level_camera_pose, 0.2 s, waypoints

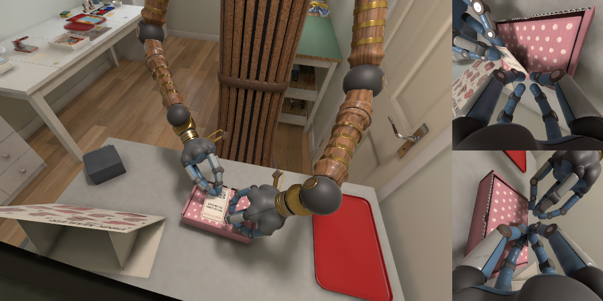R -15 615 370, 47 43 -77, -72 -31 -62, 4, tips 0 -11 180, 14 1 180, 0 12 180, -13 0 180. L 48 624 283, -59 79 18, 74 43 51, 20, tips 0 20 178, 20 0 179, 0 -20 179, -20 0 179. Base. Camera 751, 3 75 66, 100 -3 0
R496654342547543423428469438004t500500500i500500500m500500500r500500500 L512656321441579518574543551020t500500500i500500500m500500500r500500500 B500500500

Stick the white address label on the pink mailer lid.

R497655344548546425428472437000t500502499i498500499m500498499r503501499 Lm500500501
